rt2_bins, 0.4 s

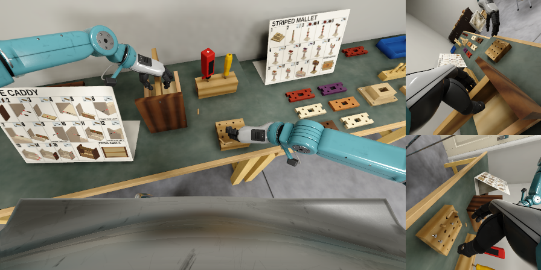R 401 -141 930, 64 4 -77, -6 100 0, 72, tips 15 3 124, 21 90 125, 4 91 126. L 546 160 1000, 16 3 -99, -21 98 0, 37, tips 15 -21 124, 21 -73 125, 4 -73 126. Base. Head 0 62. Camera 96 0 1475, 47 0 -88, 0 -100 0

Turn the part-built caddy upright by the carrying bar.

0 128 128 128 128 128 128 63 128 128 128 128 128 128 128 128 128 156 135 128 128 131 126 156 128 128 128 128 128 128 128 128 128 128 128 128 128 128
